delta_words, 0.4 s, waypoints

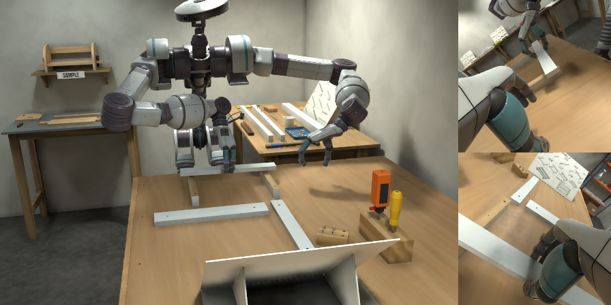R -22 628 1721, -1 100 0, 13 0 -99, 41, tips 22 26 153, 30 87 154, 6 87 154. L 328 606 1687, -15 99 -3, 98 15 16, 76, tips 21 -10 153, 29 -106 154, 5 -106 155. Base. Camera 1496, -1 31 95, 100 3 0

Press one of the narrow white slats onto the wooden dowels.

R up 1 tipnear 1 ccw 2 close 15t501508499i500494499m500497499 L left 1 tipaway 0 open 1t500500500i500500500m500500500 B500500500
